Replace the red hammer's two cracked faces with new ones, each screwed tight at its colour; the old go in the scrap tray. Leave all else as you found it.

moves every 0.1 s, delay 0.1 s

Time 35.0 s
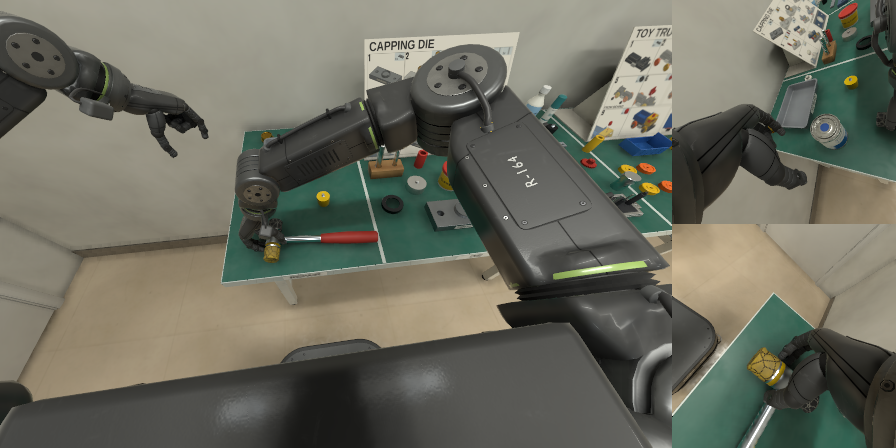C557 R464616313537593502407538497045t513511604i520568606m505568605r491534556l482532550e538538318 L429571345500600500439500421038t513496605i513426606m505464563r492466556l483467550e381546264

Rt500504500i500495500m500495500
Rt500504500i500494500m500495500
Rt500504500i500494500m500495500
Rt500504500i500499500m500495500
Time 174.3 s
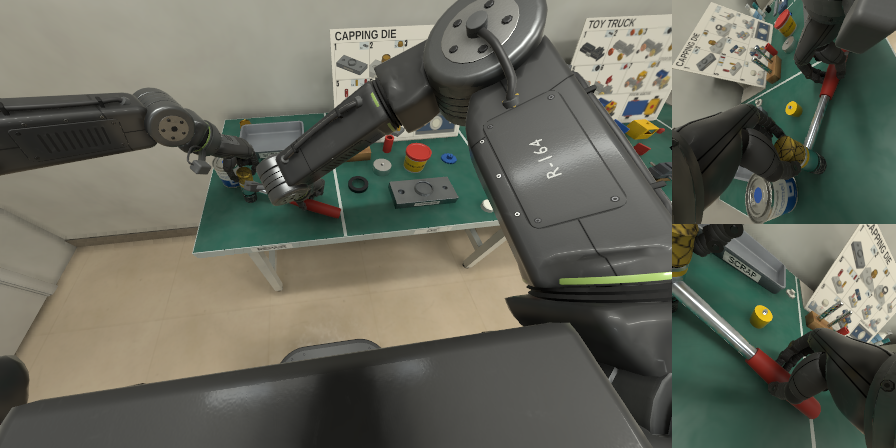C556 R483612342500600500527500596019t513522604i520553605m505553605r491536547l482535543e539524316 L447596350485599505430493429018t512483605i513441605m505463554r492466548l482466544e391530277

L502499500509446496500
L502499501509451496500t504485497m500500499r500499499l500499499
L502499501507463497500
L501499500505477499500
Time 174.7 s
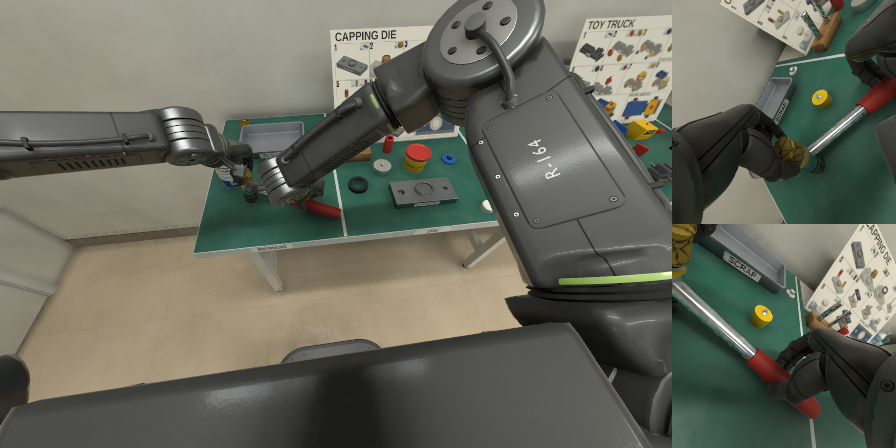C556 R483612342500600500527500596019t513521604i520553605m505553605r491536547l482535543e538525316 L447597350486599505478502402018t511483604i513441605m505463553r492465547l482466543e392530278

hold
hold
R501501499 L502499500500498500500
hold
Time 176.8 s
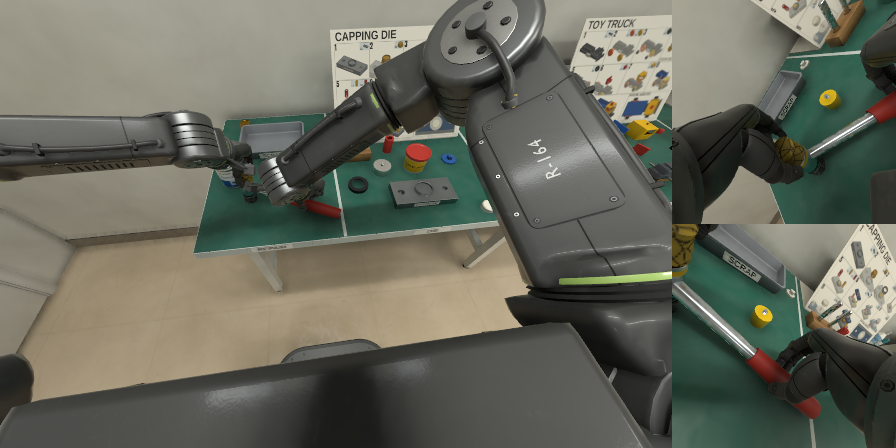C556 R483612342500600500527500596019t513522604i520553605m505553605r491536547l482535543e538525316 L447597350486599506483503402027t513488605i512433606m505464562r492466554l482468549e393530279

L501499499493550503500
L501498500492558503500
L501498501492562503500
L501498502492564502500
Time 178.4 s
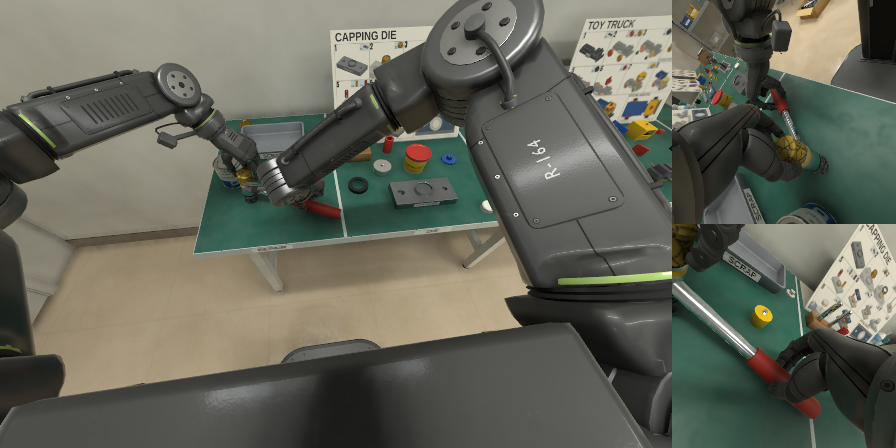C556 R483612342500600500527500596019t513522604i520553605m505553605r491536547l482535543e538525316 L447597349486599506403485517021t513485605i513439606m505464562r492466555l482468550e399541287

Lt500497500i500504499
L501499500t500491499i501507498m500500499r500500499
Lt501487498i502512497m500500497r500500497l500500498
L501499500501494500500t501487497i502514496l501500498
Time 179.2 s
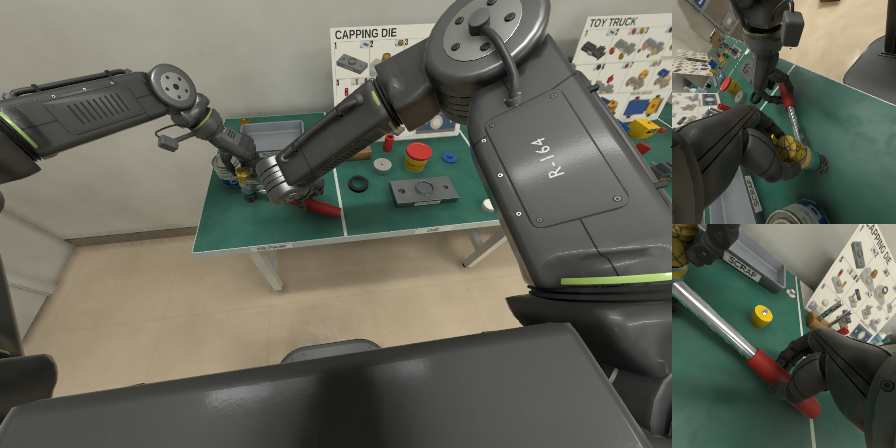C556 R483611342500600500527500596019t513522604i520553605m505554605r491536547l482535543e539524315 L447596349485599506401486497018t512484604i513442605m506464558r492466552l483468547e397538285

Rt502518495m500493497 L501499499508446496500r500500498l500500498
L501499499509444496500t503485497m500500497r500500498
L502499498509444496500r500500498l500499498
L502499498509444496500e499485493
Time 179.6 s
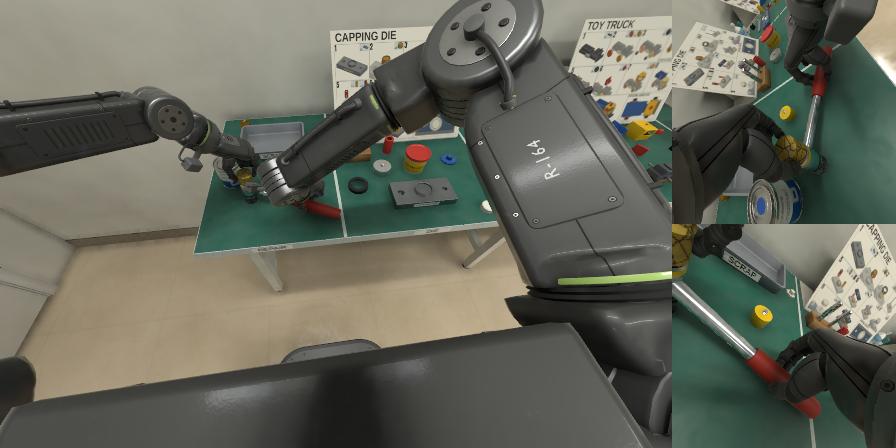C556 R483613342500600500527500596019t513522604i520553605m506553605r491536547l482535543e538525316 L447597350484599505420490441018t512484604i513442605m506464555r492466550l483467545e392533278

L502499498509444495500m500499499r499499498
L503499500510446496500
L503499501509451497500
L503499501508463498500
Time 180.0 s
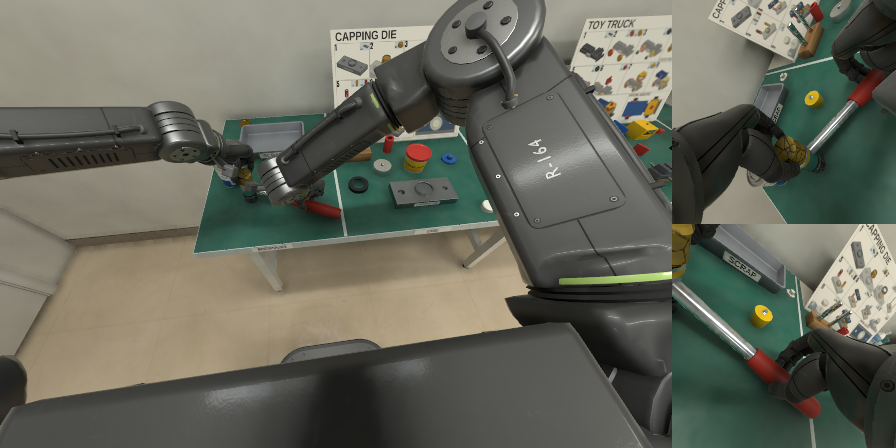C556 R483612342500600500527500596019t513521604i520553605m506553604r491536547l482535543e539525316 L447597349486599504467499406019t510484604i513442605m506463553r491465548l482467543e392529277

L502499500505477499500
Lt507485497i502514496m500499499r500499499l500499500
hold
hold
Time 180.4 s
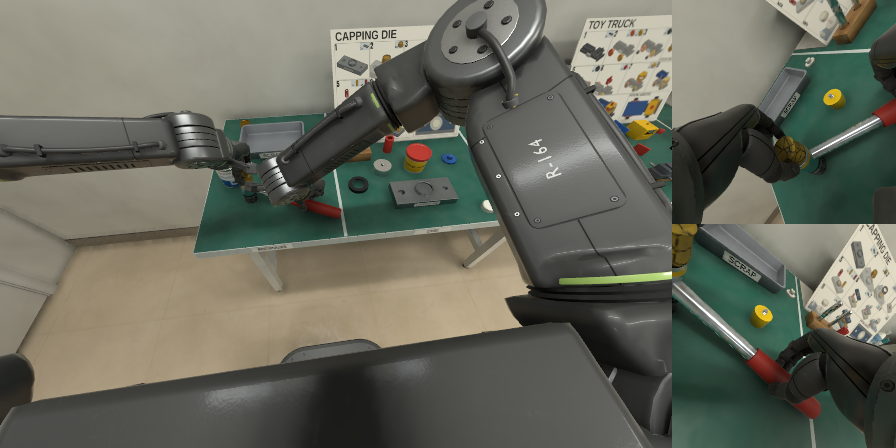C556 R483612342500600500527500596019t512521604i520553605m506553605r491536547l482535543e539524316 L447596350486599506492505400019t510484604i512442605m506462553r491465547l482466543e394530279

hold
hold
L501499499500500500500
hold
hold
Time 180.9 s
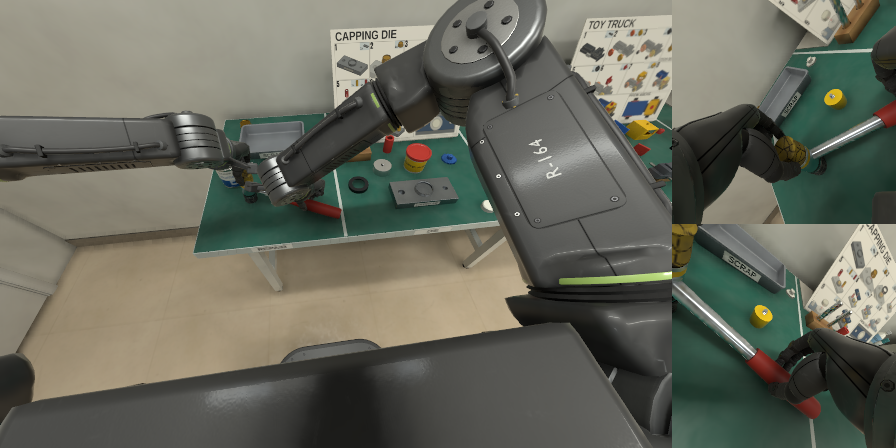C556 R483612342500600500527500596019t512521604i520553605m506553605r491536547l482535543e539524316 L447596350486599506493505400019t512484604i512442605m506462552r491464547l482466543e394530279

hold
Lt503491498i501509498
Lt500498500i500501500
Lt500501500i500499500
Lt500502500i500499500
L501500500t501502500i501499500
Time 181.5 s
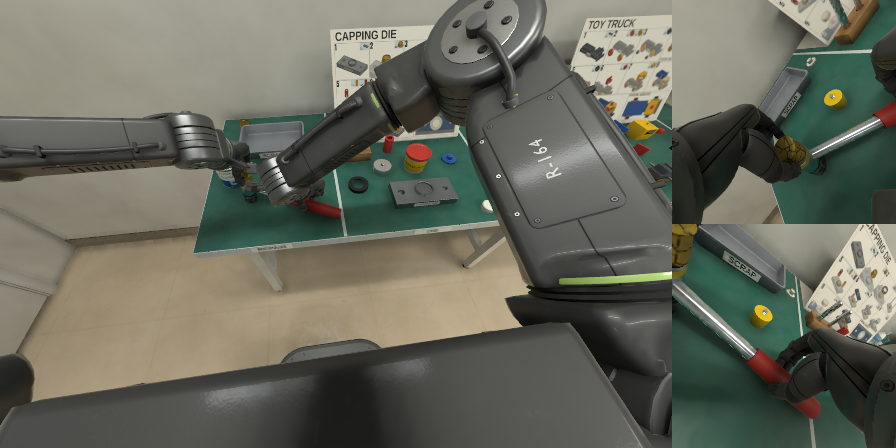C556 R483612342500600500527500596019t512521604i520553605m506553605r491536547l482535543e539524316 L447596350486599506493505400022t511485604i512440606m506462552r491464547l482466543e393530279

Lt501503500i501498500
Lt500505500i500493500m500501503r500500501l500500501
Lt501503500m500500505r500501503l501502502
Lt501500500i500496500m500500505r500503504l500501504
Lm500500505r500501505
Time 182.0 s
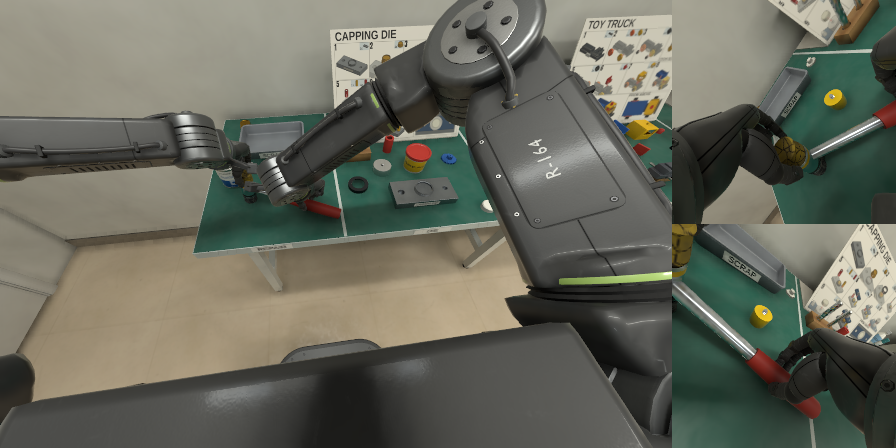C556 R483612342500600500527500596019t512521604i520553605m506553605r491536547l482535543e539525316 L447596350486599506493505400029t512489604i512434606m506463555r491465548l482466544e393530279

L501499499500503501500m500501504l500500502
L502499500498510501500m500501504r500499503l500500501
L502499500497519501500r500500502l500500501
L502499500496528502500r500500502l500500501
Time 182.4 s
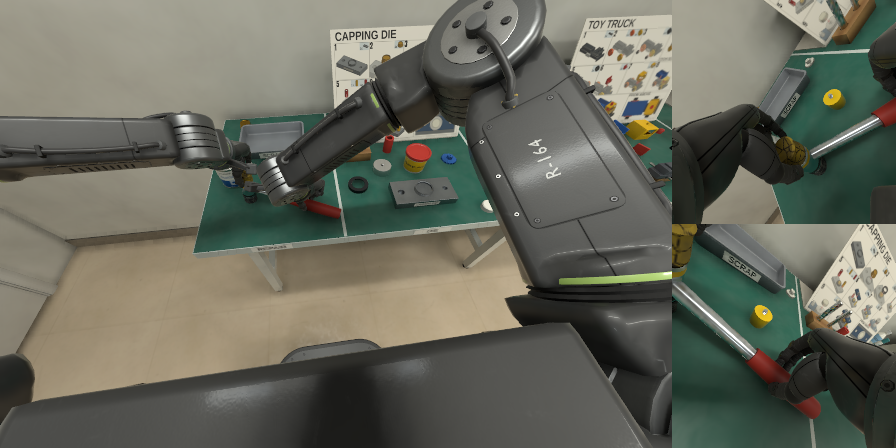C556 R483612342500600500527500596019t512521604i520553605m506553605r491536547l482535543e539525316 L447596350486599506489505401027t513488604i513433606m506463561r492466553l482467547e393530279

L502500499494538502500l500500501
L501499499493548503500l500500501
Rt504518494i499491497 L501499500492556503500l500500501
L501498501492561503500l501500501
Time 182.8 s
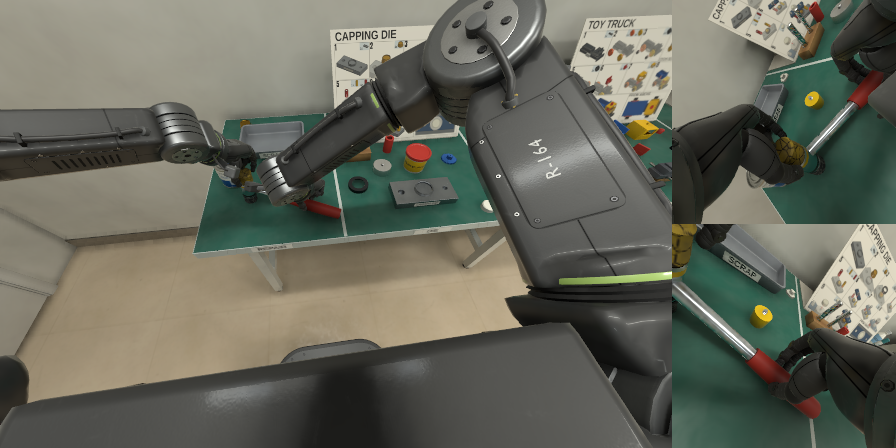C556 R483612342500600500527500596019t512521604i520553605m506553605r491536547l482535543e539525316 L447597349485599504454497411027t513488604i513433606m506463562r492466555l482467549e391530277

L501498501492564502500
L502498501491565501500e513524521
L502498500491564501500l500500501
L503498499492557501500
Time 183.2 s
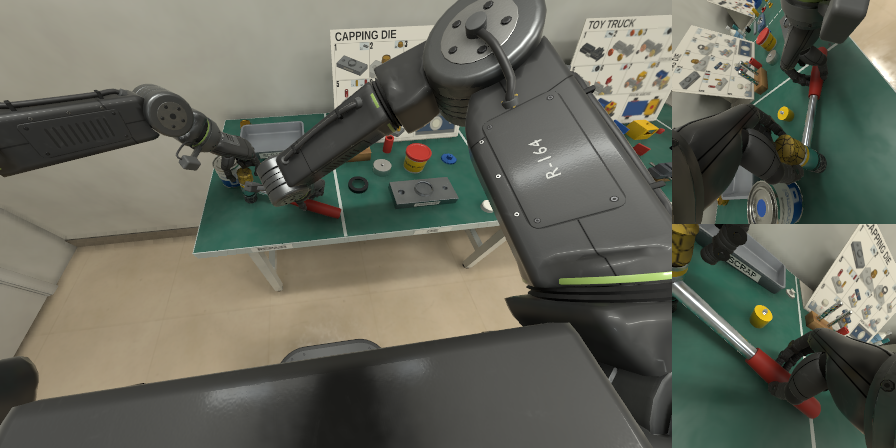C556 R483612342500600500527500596019t513522604i520553605m506554605r491536547l482535543e539525316 L447597349483599505410487459027t513488604i513433606m506463562r492466555l482467549e392536279

L503499498494546500500
L502499498496529500500
L501499499498515500500
L501499499
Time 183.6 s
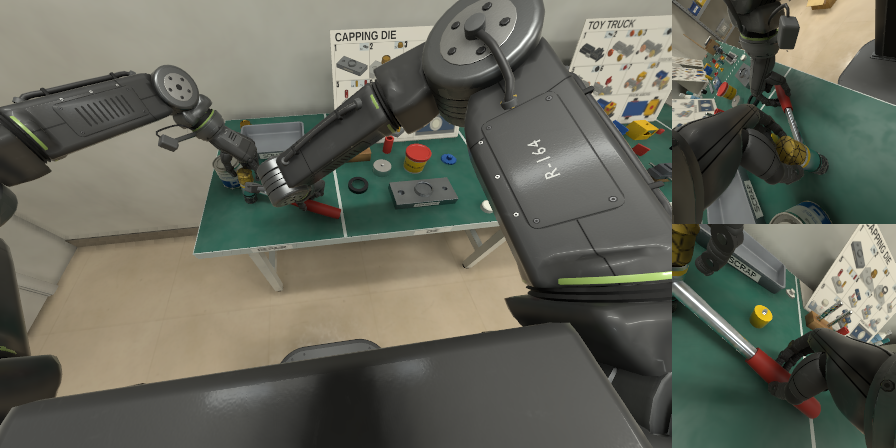C556 R483612342500600500527500596019t513522604i520553605m506554605r491536547l482535543e538525316 L447597349486599506402485512027t513488604i513433606m506463562r492466555l482467550e398541287

Lt500495500i500505500
hold
Lt500495500i500506500
Lt500501500i500506500
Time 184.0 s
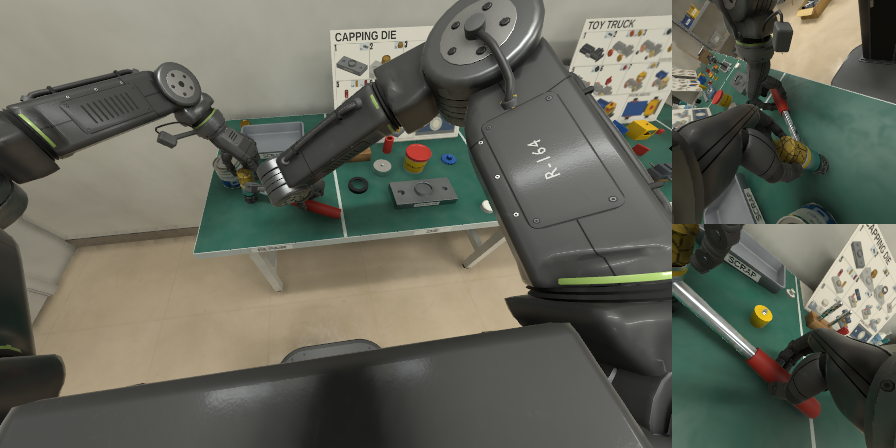C556 R483612342500600500527500596019t513522604i520553605m506554605r491536547l482535543e538525316 L447597349486599506403485517023t513485604i513437606m506463562r492466555l482467550e399541287

Lt500501500i500507500
Lt500499500i500503500
Lt501493499i501507498l500500499
Lt501488498i502512496m500500497r500500497l500500498
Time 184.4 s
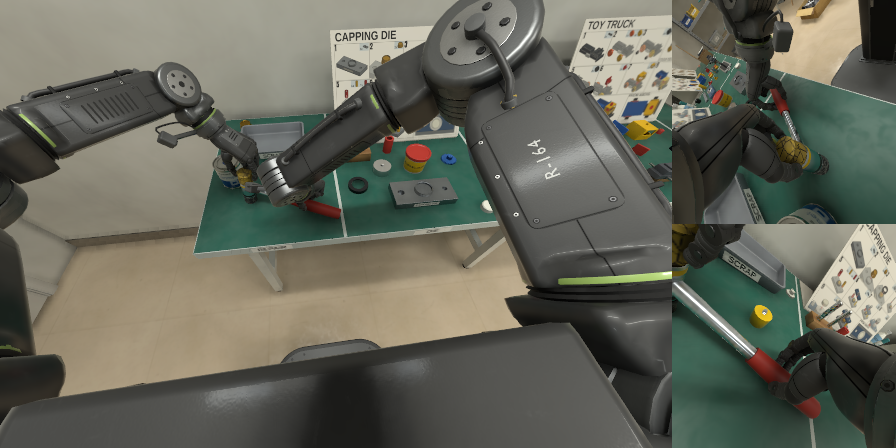C556 R483612342500600500527500596019t513522604i520553605m506554605r491536547l482535543e538525316 L447597349486599506403485517020t513485605i513441606m506463562r492466555l482467550e399541288

L501500500501496500500t501485497i502514495
L501500500502486499500i502514496l501500498e493495493
L501499499504473499500m500500497r500500498l501500498
L500499499506460498500r500500498
L500499499507451497500i501513497m500500497r500500498l500500498
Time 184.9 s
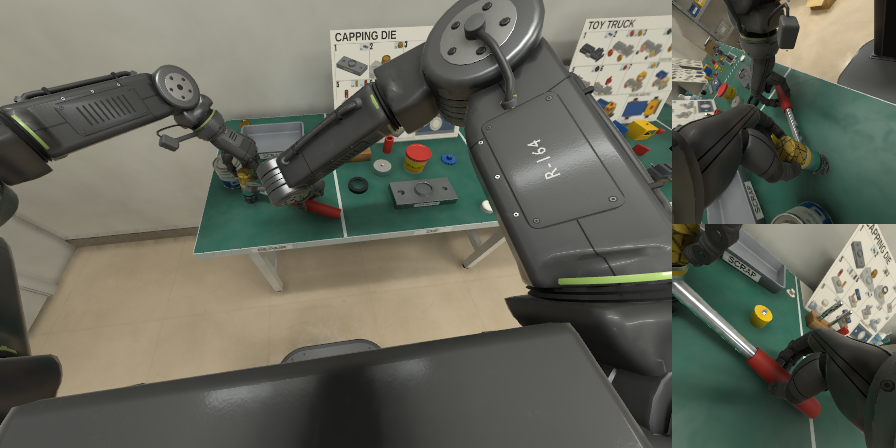C556 R483612342500600500527500596019t513522604i520553605m506554605r491536547l482535543e538525316 L447597349486599506401485505019t512484604i514442605m506463559r492466552l483467548e397540286

L500499499508446496500e482479476
L500499499509444495500t503487498m500500498r500500498l500500498
L501499499509443495500
L501500498509443495500m500500498r500499498l500499498e499482492
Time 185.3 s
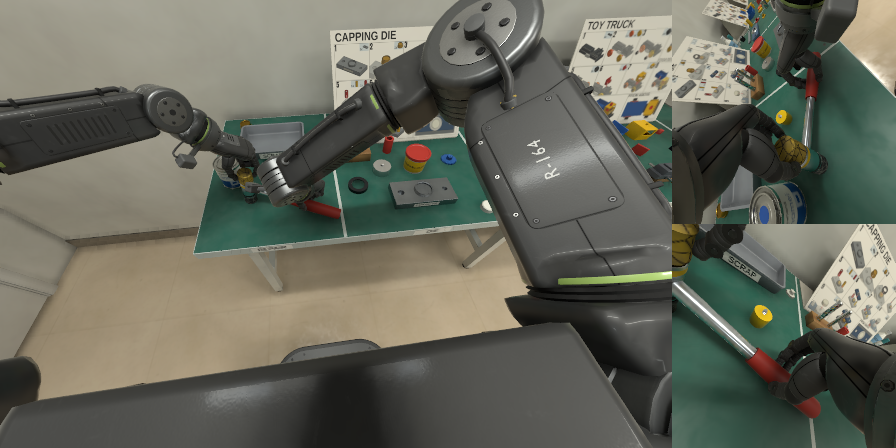C556 R483613342500600500527500596019t513522604i520553605m506554605r491536547l482535543e538525316 L447597350484599505414489451018t512483604i513441605m506463556r492466550l482467545e392534278

L502500498509443496500
L502499499509445496500
R501502500 L502499501509450496500i502515496m500499499r500499499l500499499
L502499501508460497500
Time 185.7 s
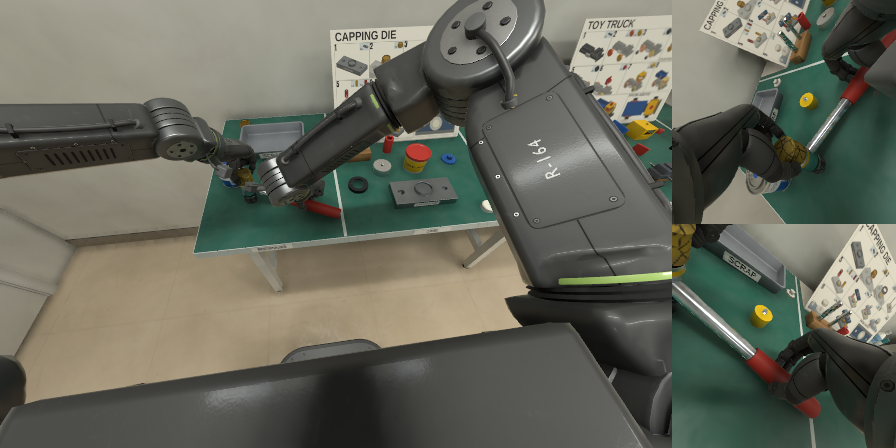C556 R483612342500600500527500596019t513522604i520553605m506553604r491536547l482535543e538525316 L447596349485599504458498409019t512483604i513442605m506463554r492465548l482466544e392529277

L502499501506474498500
hold
hold
Lt505486497i501514496r499499499
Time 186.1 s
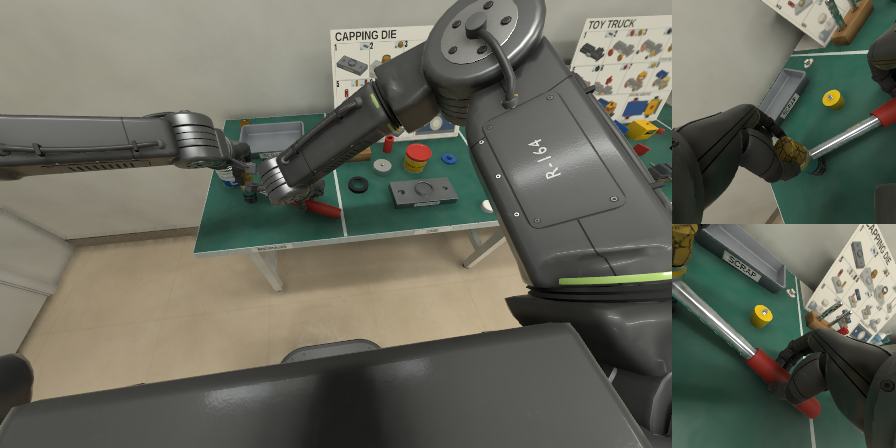C556 R483612342500600500527500596019t513522604i520553605m506553604r491536547l482535543e539525316 L447596350486599506491505401019t511484604i513442605m506462553r492465547l482465543e394530279

hold
hold
Lt503492499i501508498
Lt500499500i501501500
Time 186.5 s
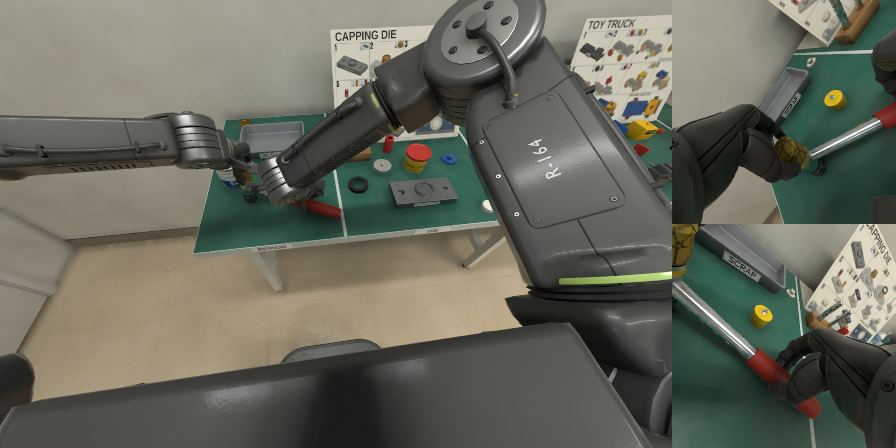C556 R483612342500600500527500596019t513522604i520553605m506553604r491536547l482535543e539525316 L447596350486599507493506400019t512483604i513442605m506462553r491464547l482465543e394530280

Lt500501500i501499500
Lt500502500i501499500
Lt500502500i500499500
Lt500503500i500498500
Lt500504500i499494500m500501503r500500501l500501502
Lt501502500m500501506r501502505l500501503
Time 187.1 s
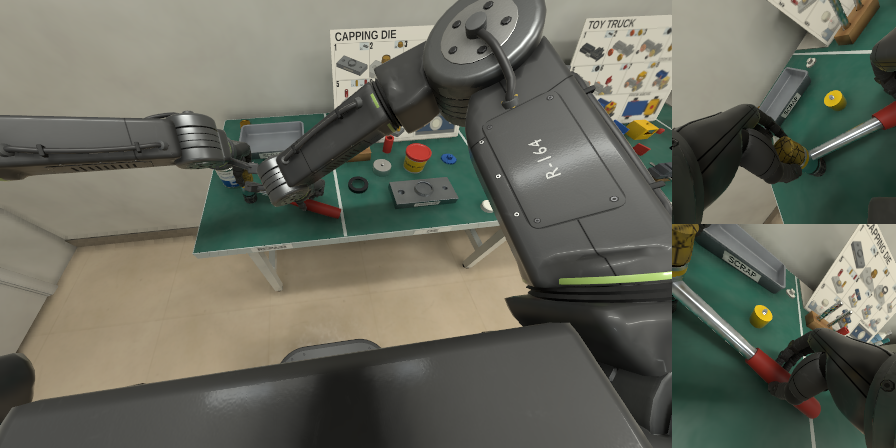C556 R483612342500600500527500596019t513522604i520553605m506554605r491536547l482535543e539525316 L447596350486599507493506400024t511487604i513438605m506462553r491464547l482465543e394530280

Lm500501506r500501503l501502505
Lm500500505r500501505
L501499499499503501500m500500504r500500503l500500502
L500499499498510501500l500500501
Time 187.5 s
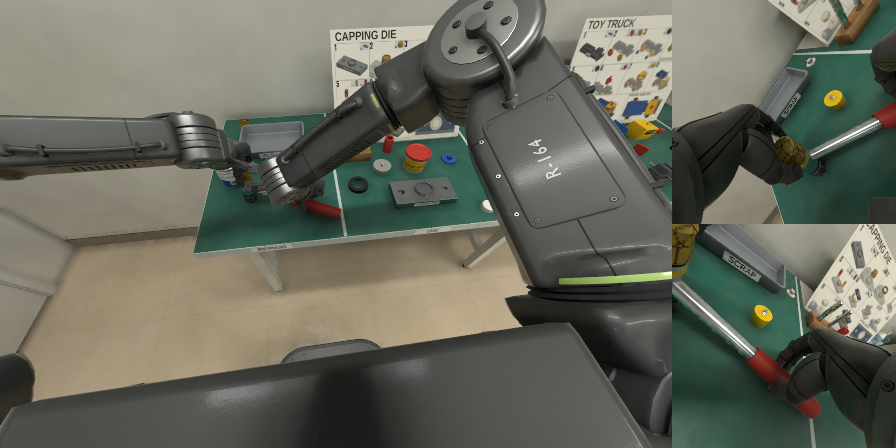C556 R483612342500600500527500596019t513522604i520553605m506554605r491536547l482535543e539525316 L447596350486599507493506400027t512488604i512434605m506463560r491465552l482467548e394530280

L499499499497519501500r500500502l500500501
L499499500496529502500
L500500499494538502500l500500501
L501500500493549503500r500500501l500500501
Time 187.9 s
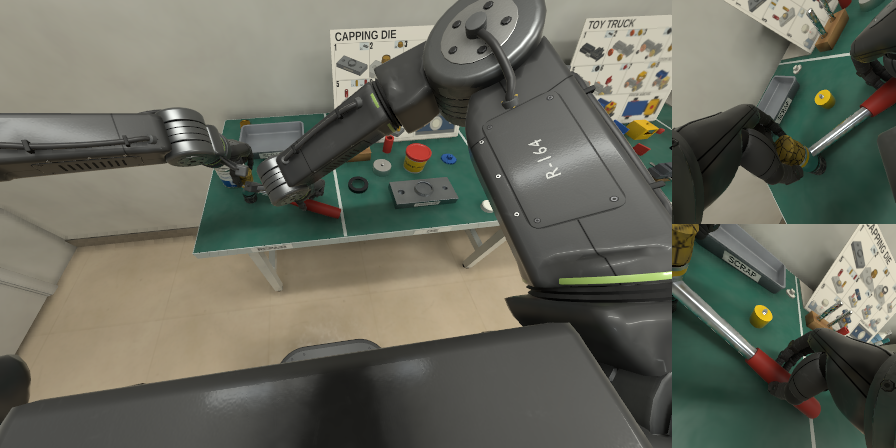C556 R483612342500600500527500596019t513522604i520553605m506554605r491536547l482535543e539525316 L447596350486599506471501404027t512488604i512434605m506463562r492465554l482467549e392530278

L500499500492556503500r500501501
L500498501492561503500
L501498501492564502500
L502498501491565501500
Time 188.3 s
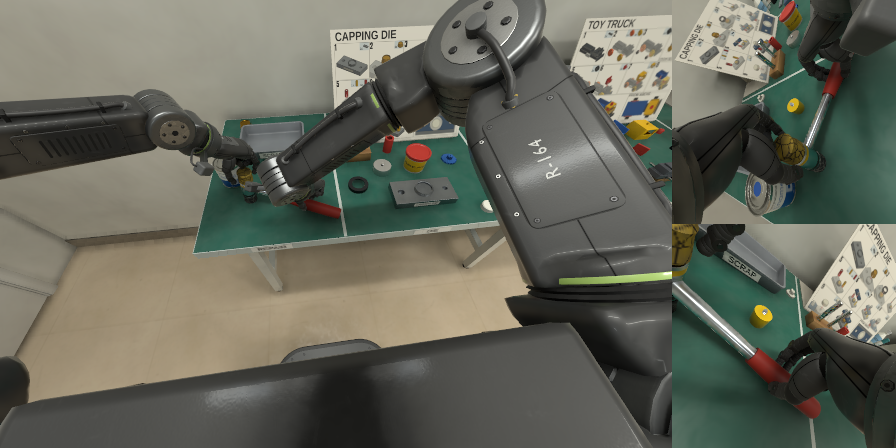C556 R483612342500600500527500596019t513522604i520553605m506554605r491536547l482535543e539525316 L446597349484599505423490437027t512488604i512433605m506463562r492466555l482467550e391531277

L503499500491564501500e521522528
L503499499492557501500
L503499499494546500500
L503499499496529500500
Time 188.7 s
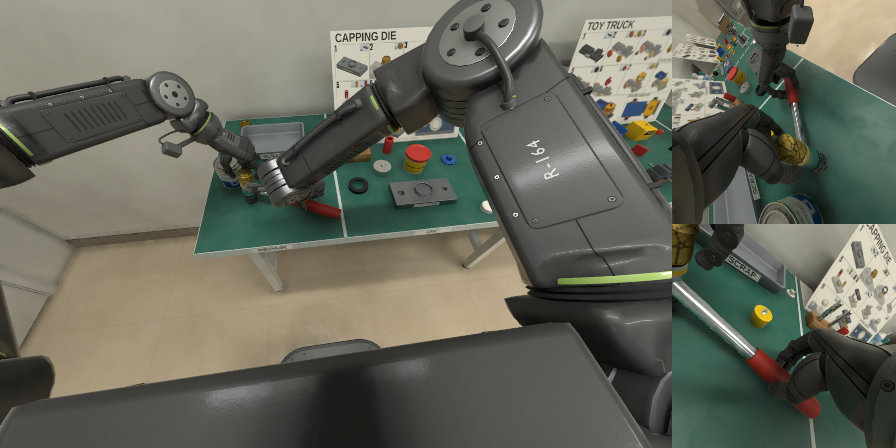C556 R483613342500600500527500596019t513522604i520553605m506553605r491536547l482535543e538525316 L447597349485599505401485498027t512488604i512433605m506463562r492466555l482467550e395539284

L502499499498515500500
hold
L501499499t500495500i500505500
hold
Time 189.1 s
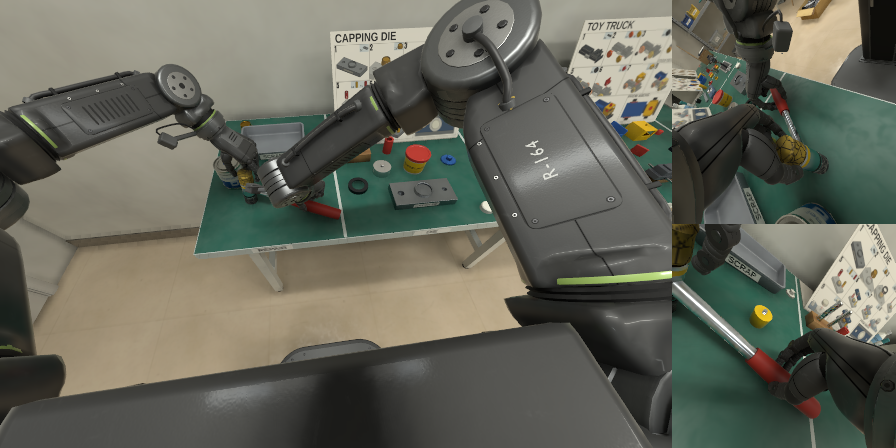C557 R483616342500600500529500596019t513522604i520553605m506554605r491536547l482535543e538528314 L447600350487599506403486519027t512488604i512434605m506463562r492466555l482467550e398544289

Lt500495500i500506500
Lt500496500i500506500
Lt500499500i500506500
Lt501498499i501503499
Rt503517496 Lt501492499i501508498m500500499r500500499l501500499
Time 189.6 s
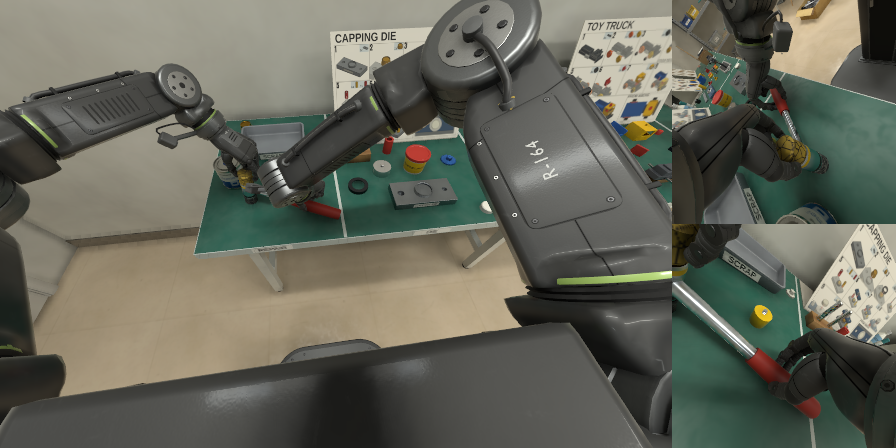C557 R483616342500600500529500596019t513522604i520553605m506554605r491536547l482535543e538528314 L447600350486599506403485519020t512484605i512440606m506463562r492466555l482467550e399544289

Lt502487498i502512497m500500497r500500497l501500498
L501499499501496500500t501486498i502513497
L501499499502486499500t501486497i502514497m500500497l500500498
L501500499504473499500m500500497r500500498l500500498e485493485
L500500499506460498500r500500498
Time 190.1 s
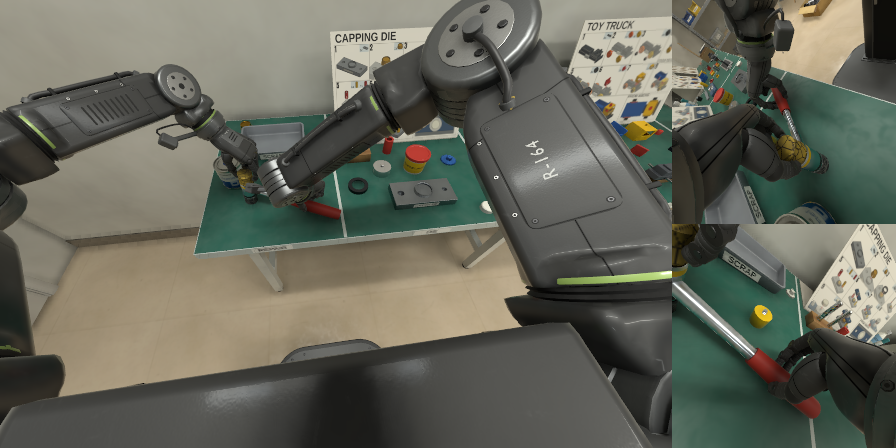C557 R483616342500600500529500596019t513522604i520553605m506553605r491536547l482535543e538528314 L447600350486599506402485515018t512483604i514441605m506463559r492466553l482467548e398544289

L500500499507451497500m500500497r500500498l500500498
L500500499508446496500e482479476
L501499499509444496500i501514496m500500498r500500498l500499498
L501499499509443496500t503487497m500500498r500499498
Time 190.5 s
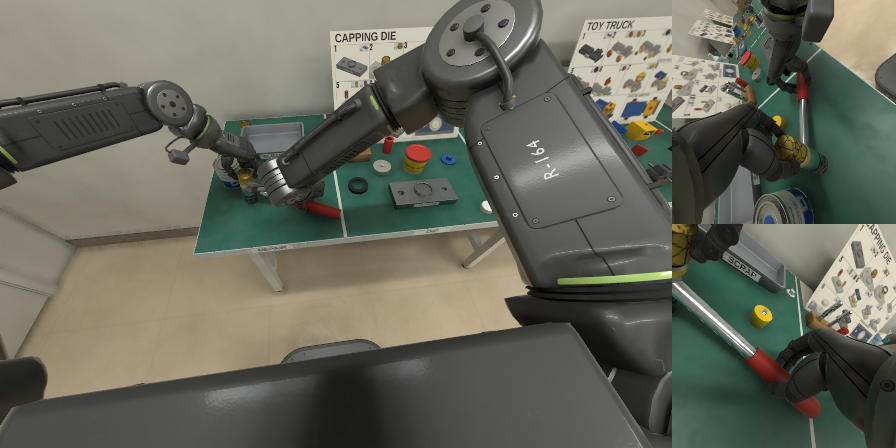C556 R483613342500600500527500596019t513522604i520553605m506553605r491536547l482535543e538525316 L447597350485599505407487465018t512482604i514441606m506463556r492467551l482467545e392537280

L501500498509443495500e499483491
L502500499509443495500
L502499500509445495500m500499499r500499499l500499499
L502499501509450496500
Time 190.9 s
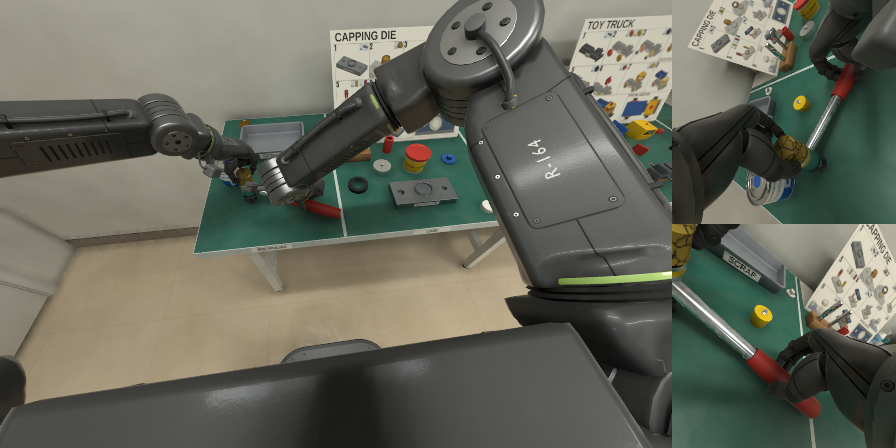C556 R483612342500600500527500596019t513521604i520553605m506553604r491536547l482535543e538525316 L447597349485599505445495417018t512483604i513441605m506463554r492466549l482466544e391529276

L502498501508460497500
L502498500505474498500
L502498500t503486497r500499499
hold
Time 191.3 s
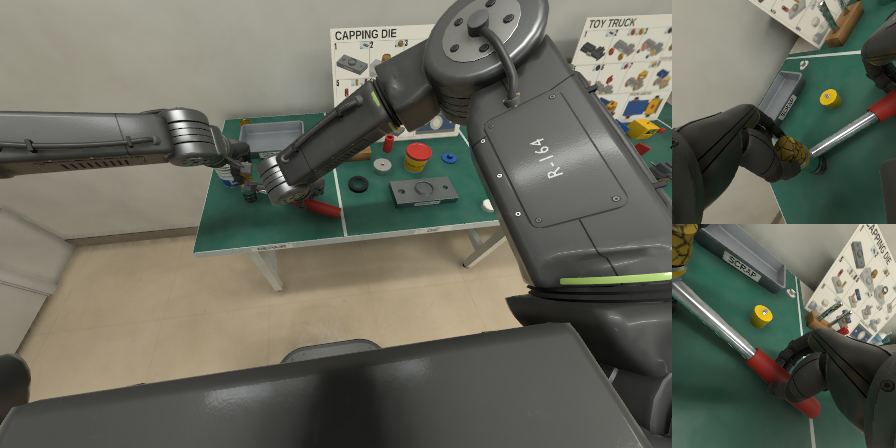C556 R483611342500600500527500596019t513521604i520553605m506553604r491536547l482535543e539524316 L447596350486599506488504401018t511483604i513441605m506462553r492465548l482465543e393529279

hold
hold
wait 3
Lt504486497i501513497
hold
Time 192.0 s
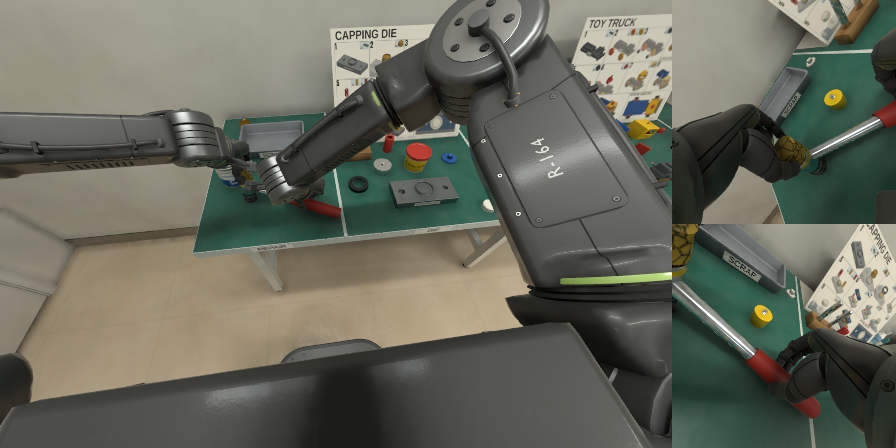C556 R483611342500600500527500596019t513521604i520553605m506553604r491536547l482535543e539524316 L447595350486599506492505400018t511483604i513441605m506462553r492464547l482465543e394529279

hold
Lt502491499i501508499
Lt500499500i501501500
Lt500501500i501499500
Lt500502500i500499500
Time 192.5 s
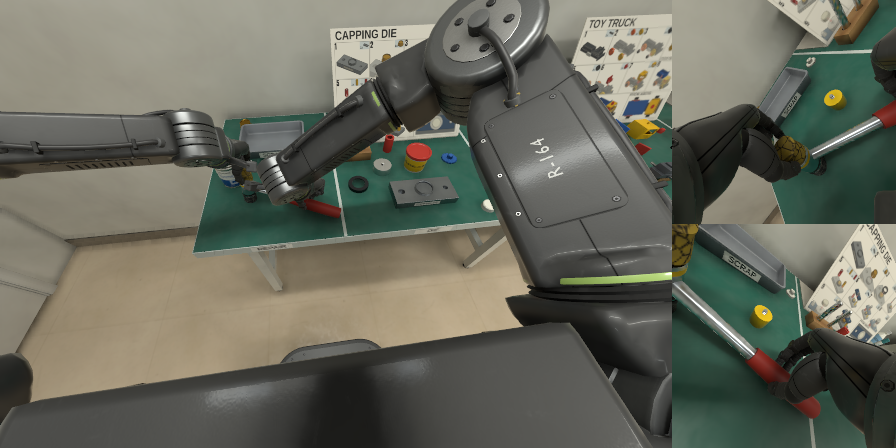C556 R483611342500600500527500596019t513522604i520553605m506553604r491536547l482535543e539524316 L447595350486599506492505400020t511484604i512440606m506462553r492464547l482465543e394529279

Lt500502500i500498500
Lt500502500i500498500
Lt501504500i500495500m500501503r500500501l500500501
Lt501503500m500501506r500503503l501502503
Lm500501506r500502505l500502504
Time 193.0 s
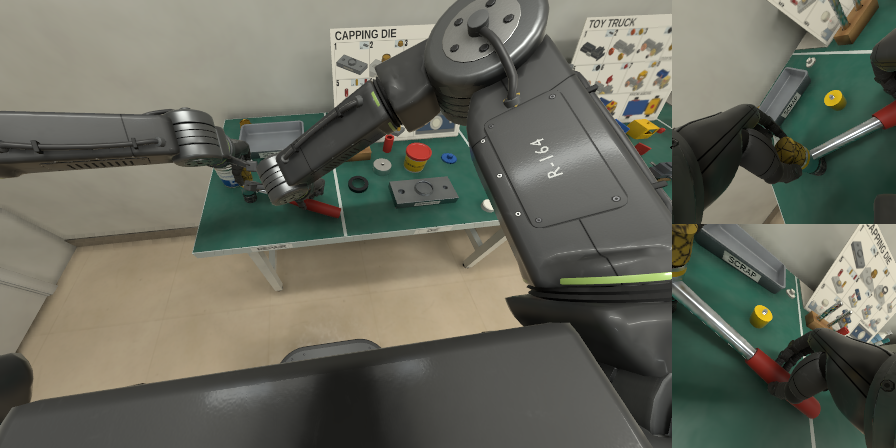C556 R483611342500600500527500596019t513522604i520553605m506553604r491536547l482535543e539524316 L447595350486599506492505400026t512487604i512436606m506463555r492464548l482465543e394529279

Lt501500500m500500505r500501503l500501502
L501500499500503501500m499500504r500500502l500500501
L500500500499510501500r500500502l500500501
L500500500497519501500
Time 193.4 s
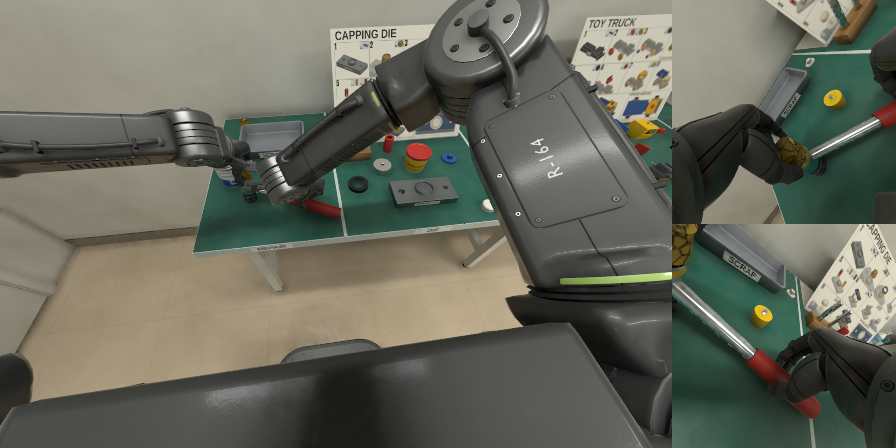C556 R483611342500600500527500596019t513522604i520553605m506553604r491536547l482535543e539524316 L447595350486599506491505401027t512488604i512434606m505464561r492466552l482467546e394529279

L499500500496528502500r500500502l500500501
L500500499494538502500r500500502l500500503
Rt502518494 L500500499493548503500r500500502
L500499500492556503500
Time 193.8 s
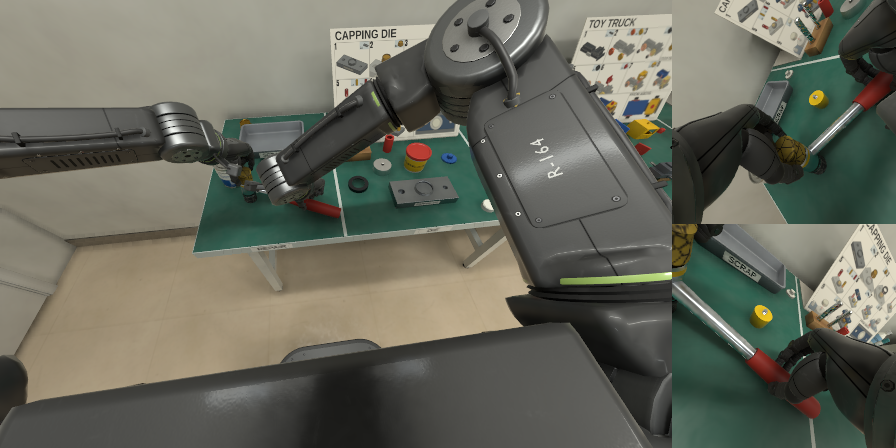C556 R483611342500600500527500596019t513522604i520553605m506553604r491536547l482535543e539524316 L447596349485599505460498408027t513488604i512434606m505464562r492466554l482467549e392529277

L500498501492561503500
L501498501492564502500e506522514
L502498501492565501500
L503498500492564501500
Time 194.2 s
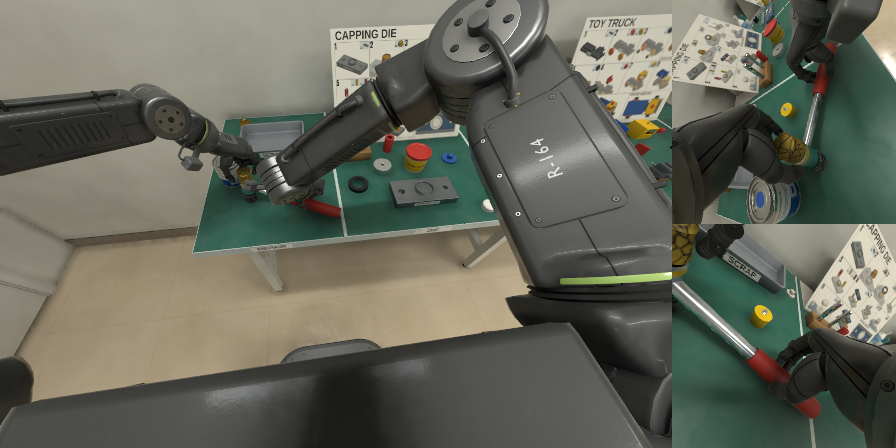C556 R483611342500600500527500596019t513522604i520553605m506554605r491536547l482535543e539524316 L446596349483599505414488451027t513488604i512434606m505464562r492466555l482467550e391533277

L503498499492557501500e525517529
L503498499493546500500
R501501499 L503499498496529500500
L502499499498515500500
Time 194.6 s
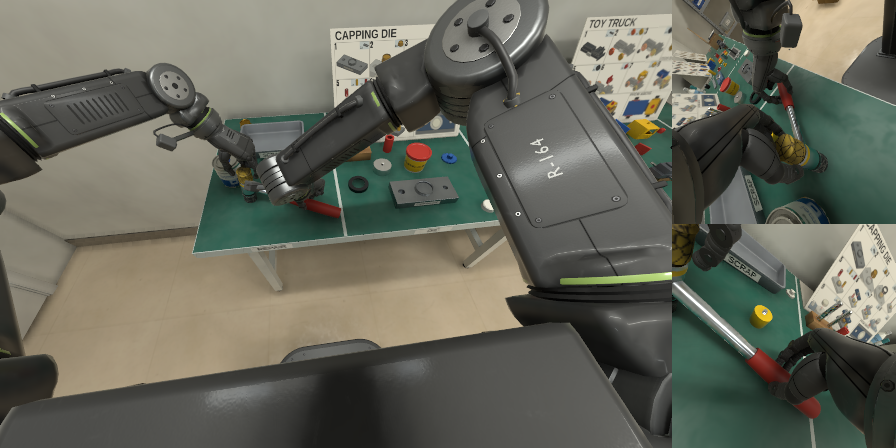C556 R483612342500600500527500596019t513522604i520553605m506554605r491536547l482535543e539524315 L447596349486599506401485509027t513488604i512434606m505464562r492466555l482467550e397539285

R501502499
Lt500495500i500505500
hold
Lt500495500i500506500
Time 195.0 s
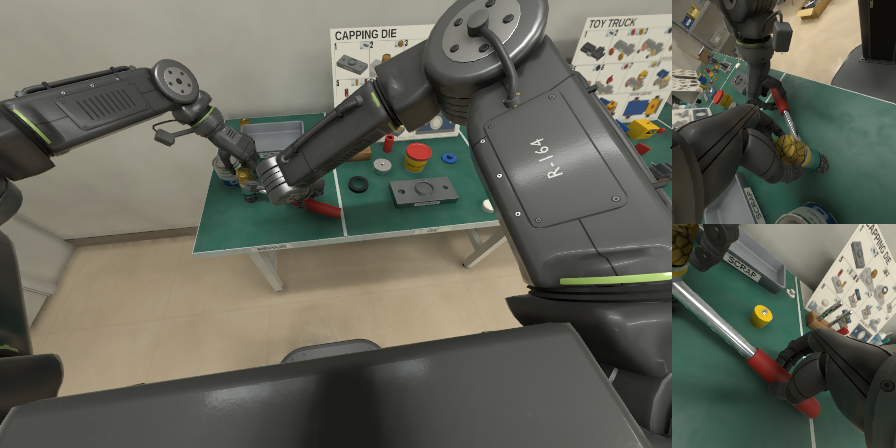C556 R483612342500600500527500596019t513522604i520553605m506554605r491536547l482535543e539524315 L447596349486599506403486517024t513486605i513436606m505464562r492466555l482467550e399540287

Lt500496500i500506500
Lt500496500i500506500
Lt500497499i500505499
Lt500492499i501509498m500500499r500500498l501500499
Lt501487497i502514496m501500497l501500498
L501499499501496500500t501487497r500500497
L501499499502486500500t501486497i502515496m500500497l500500498
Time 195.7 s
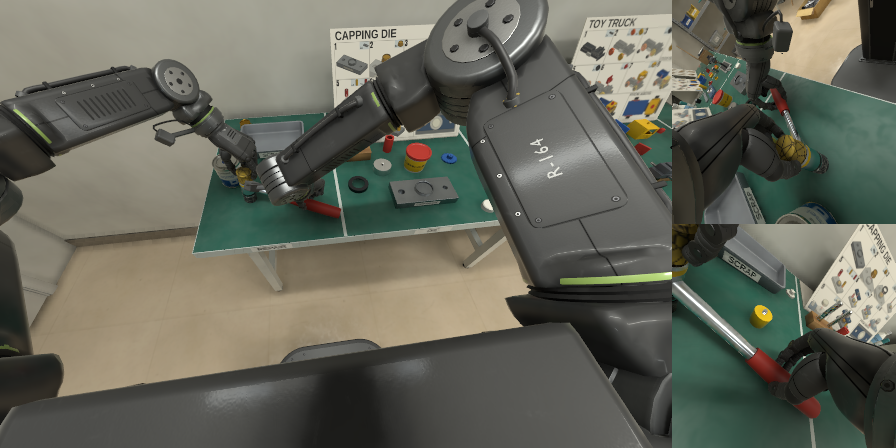C556 R483612342500600500527500596019t513522604i520553605m506554605r491536547l482535543e539524316 L447596349486599506402486517018t513482604i513440605m505464560r492466554l482467549e399540287

L500499499504473499500m500500497r500500498l500500498
L500499499506460498500r500500498e480489479
L500499499507451497500m500500497r500500498l500500498
L500499499508445496500
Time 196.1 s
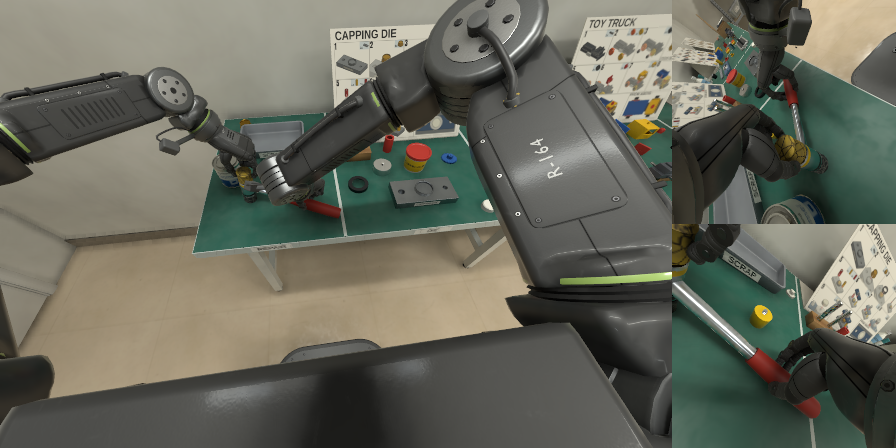C556 R483612342500600500527500596019t513522604i520553605m506554605r491536547l482535543e539524315 L447596349485599506402486487017t512482604i513440605m505464557r492466551l482467547e396538284

L500499499509443495500m500500498r500500498l500499498e488474480
L501499499509443495500
L501500498509444495500t502486497m500499498r500499498l500499498e498483492
L501500498509444496500
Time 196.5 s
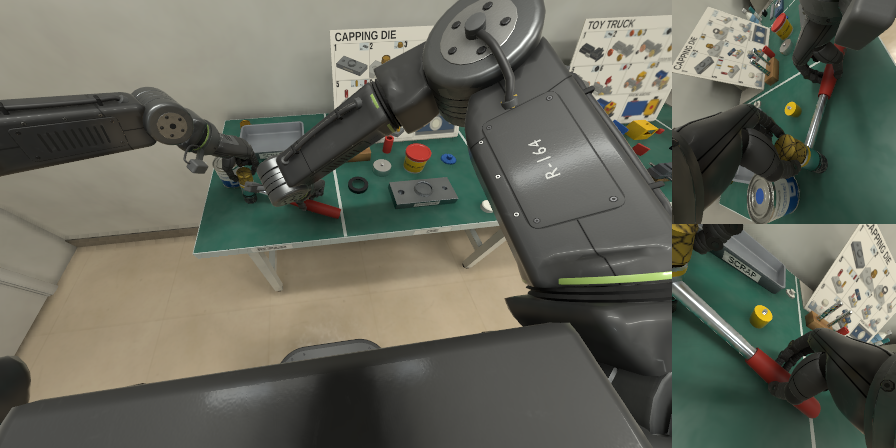C556 R483612342500600500527500596019t513522604i520553605m506554605r491536547l482535543e538525316 L446596350485599505427492432017t512482604i513440605m505464554r492467549l482466544e391531277

L502499499509445496500
L502499501509450496500
L502499502508460497500t503486497r499499499l500499499
L502498501506474498500
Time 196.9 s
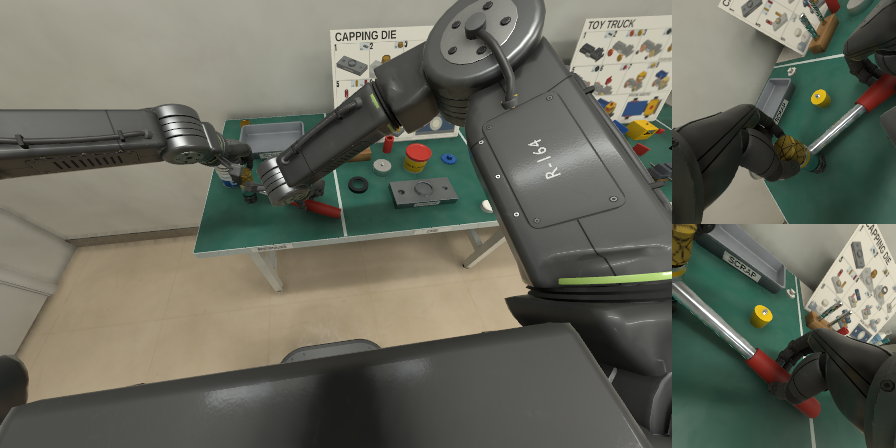C556 R483612342500600500527500596019t513522604i520553605m506553604r491536547l482535543e539525316 L447596350486599505476501403018t511482604i513440605m505463553r492466548l482465543e392529277

L501498500503487500500
hold
hold
hold
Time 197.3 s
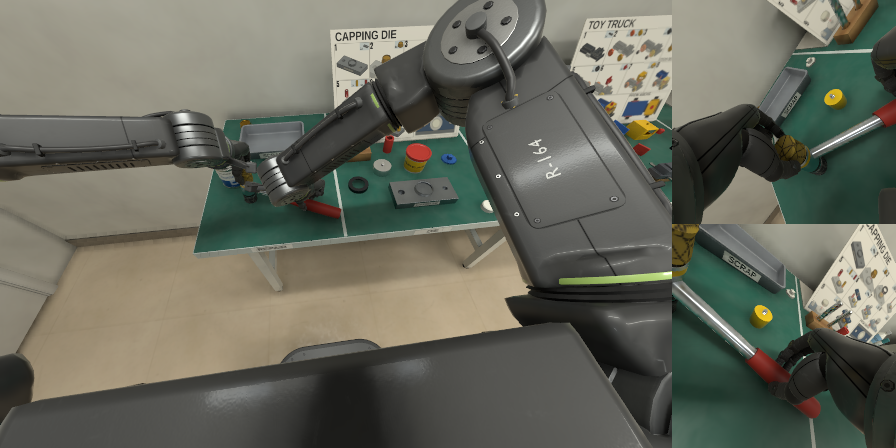C556 R483612342500600500527500596019t513522604i520553605m506554605r491536547l482535543e539525316 L447596350486599506492505400018t512482604i513441605m505463553r491465547l482465543e393530279

hold
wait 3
Lt502491498i500509498r500499500
Lt500499500i500502500r500499500
Lt500501500i500499500r500501500
